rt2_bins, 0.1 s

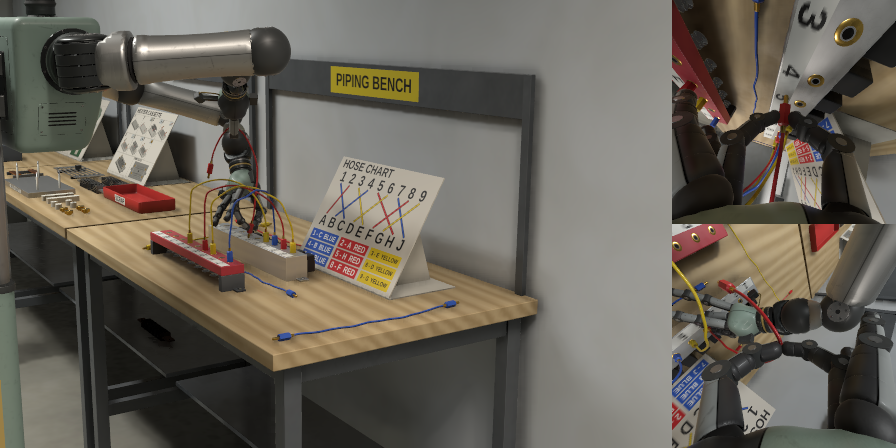R 545 98 352, 29 71 -64, 24 59 77, 0, tips 0 -11 129, 23 89 140, 0 4 131, -23 78 145. L 581 79 97, -10 -52 -85, 96 16 -21, 6, tips 0 13 144, 23 -95 135, 0 -11 146, -23 -91 139. Base. Camera -489 -2064 608, 52 83 -21, 85 -53 0

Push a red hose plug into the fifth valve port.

0 129 128 128 128 128 128 255 128 128 128 128 128 128 128 128 128 128 128 128 128 128 130 125 126 126 255 128 128 128 128 129 128 128 128 128 128 129 129 128 128 128
